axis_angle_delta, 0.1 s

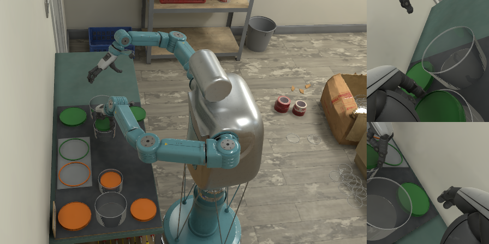R 493 -443 160, 0 1 -100, 91 42 0, 96, tips 15 -36 106, 21 129 107, 4 130 109. L 518 -203 87, 0 -1 -100, -64 77 -1, 55, tips 15 1 124, 15 -95 126, 6 -45 63. Base. Camera 567 1257 1515, -20 -69 -69, -98 19 10

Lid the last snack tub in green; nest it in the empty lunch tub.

right position: 0.0 0.0 0.0; thumb: 0.0 0.0 0.0; middle: -0.1 0.0 0.0
left position: 0.0 0.0 0.1; gripper: 4.0; thumb: 0.0 -1.4 0.1; index: 0.1 1.3 0.1; middle: 0.0 0.0 0.0
base: 0.0 0.0 0.0
